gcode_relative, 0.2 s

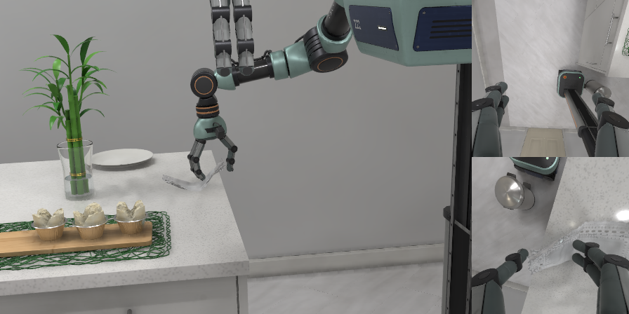R 365 -558 952, -7 -3 -100, 94 34 -8, 68, tips 0 -43 146, 12 42 147, -12 42 147. L 411 361 1343, 0 0 -100, 0 -100 0, 126, tips 0 75 145, 12 -74 147, -12 -74 147. Camera 485 1097 1415, -10 -96 -25, -99 12 -4

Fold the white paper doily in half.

T1 G91 G1 X0.7 Y-12.6 Z2.0 A0.5 B-0.8 C1.0 S78.4
T1 M100 (thumb) 0.0 -5.1 0.0
T1 M100 (index) 0.0 5.0 -0.1
T1 M100 (middle) 0.0 5.0 -0.2
